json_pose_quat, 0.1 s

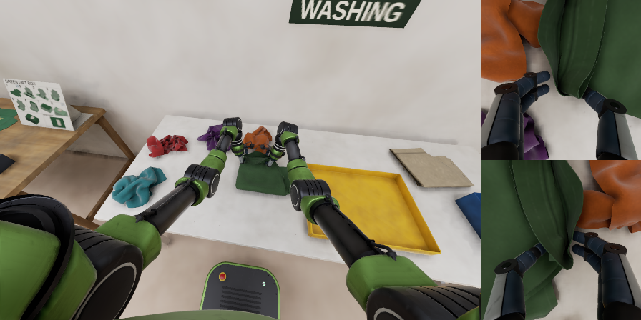R 717 -65 38, 31 24 -92, 95 -10 29, 34, tips 0 -26 145, 12 24 146, -12 25 147. L 718 73 38, 30 -25 -92, -95 -7 -29, 34, tips 0 26 145, 12 -25 146, -12 -25 147. Base. Head 8 52. Camera 111 10 789, 61 9 -79, 14 -99 0
{"right": {"position": [0.717, -0.065, 0.038], "rotation": [0.018, 0.715, 0.670, 0.199], "gripper": 0.034, "thumb": [0.000, -0.026, 0.145], "index": [0.012, 0.024, 0.146], "middle": [-0.012, 0.025, 0.147]}, "left": {"position": [0.718, 0.073, 0.038], "rotation": [0.015, -0.706, 0.680, -0.199], "gripper": 0.034, "thumb": [0.000, 0.026, 0.145], "index": [0.012, -0.025, 0.146], "middle": [-0.012, -0.025, 0.147]}, "base": [0.000, 0.000, 0.000], "head": [0.140, 0.907]}

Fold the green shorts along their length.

{"right": {"position": [0.718, -0.064, 0.039], "gripper": 0.035, "thumb": [0.000, -0.028, 0.145], "index": [0.012, 0.026, 0.147], "middle": [-0.012, 0.027, 0.147]}, "left": {"position": [0.719, 0.073, 0.038], "rotation": [0.015, -0.705, 0.680, -0.199], "gripper": 0.035, "thumb": [0.000, 0.028, 0.145], "index": [0.012, -0.026, 0.146], "middle": [-0.012, -0.027, 0.146]}}
